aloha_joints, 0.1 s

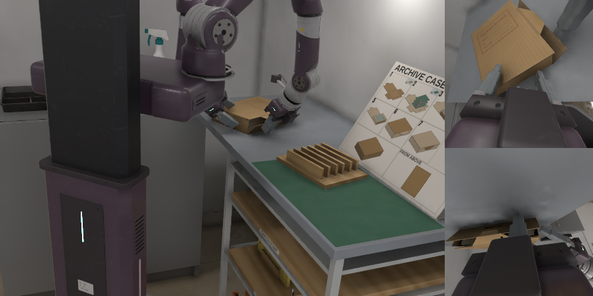R joints 32 42 38 94 74 36 9, 390 -250 26, 23 52 -82, -92 40 0, 0. L joints -50 46 39 100 17 -58 -36, 398 -125 48, 68 -42 -60, -73 -48 -49, 72. Torso joints 794. Base. Camera -1029 -680 552, 86 35 -38, 40 -92 5
[-0.871, 0.809, 0.679, 1.741, 0.302, -1.011, -0.633, 0.77, 0.563, 0.738, 0.664, 1.646, 1.293, 0.625, 0.155, 0.00, 0.794, 0.000, 0.000, 0.000]

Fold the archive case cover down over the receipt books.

[-0.868, 0.810, 0.679, 1.741, 0.297, -1.007, -0.630, 0.77, 0.532, 0.705, 0.691, 1.670, 1.339, 0.619, 0.133, 0.00, 0.794, 0.000, 0.000, 0.000]
